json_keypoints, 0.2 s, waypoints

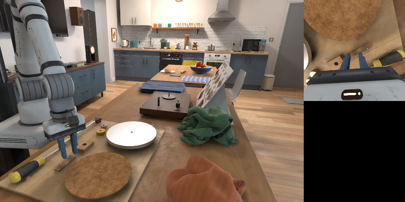R 357 -290 39, 0 0 -100, -64 -77 0, 25. Base. Camera 649 -790 401, -4 94 -33, 100 5 2
{"arm": {"points": [356.9, -290.0, 158.7, 371.7, -272.7, 38.8, 343.1, -307.0, 38.6]}, "base": [0.0, 0.0, 0.000]}

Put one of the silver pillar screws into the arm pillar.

{"arm": {"points": [356.9, -290.0, 149.5, 370.2, -274.6, 29.6, 344.7, -305.1, 29.4]}}
